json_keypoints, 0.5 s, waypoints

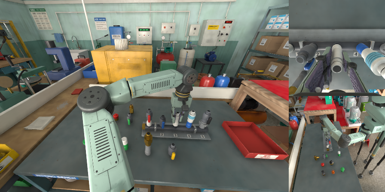R 663 -168 107, 0 -1 -100, -5 -100 1, 23. Base. Camera 245 1 515, 84 1 -54, 2 -100 0
{"arm": {"points": [664.0, -167.3, 227.1, 664.4, -146.5, 106.9, 662.4, -189.7, 107.2]}, "base": [0.0, 0.0, 0.000]}

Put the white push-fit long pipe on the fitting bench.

{"arm": {"points": [663.6, -167.8, 237.3, 664.4, -151.9, 117.2, 662.9, -184.5, 117.3]}, "base": [0.0, 0.1, 0.000]}
